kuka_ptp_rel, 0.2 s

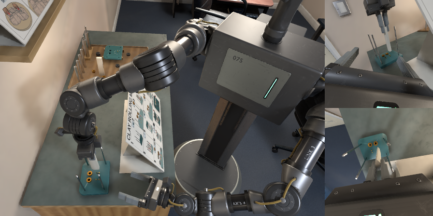R joints 109 -13 128 81 59 24 72, 604 -347 166, 0 0 -100, -77 -63 0, 11. L joints 58 5 -98 63 18 17 -144, 601 -182 121, 29 -96 0, -83 -25 -50, 110. Torso joints 774. Base. Camera 808 41 920, -56 -31 -77, -56 83 7

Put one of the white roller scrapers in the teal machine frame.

R: PTP_REL {A1 -1.21, A2 0.39, A3 1.84, A4 -4.93, A5 -0.60, A6 1.87, A7 3.75}
R: GRIP(0.5)
L: PTP_REL {A1 0.00, A2 -0.04, A3 0.00, A4 -0.05, A5 -0.02, A6 0.01, A7 0.01}
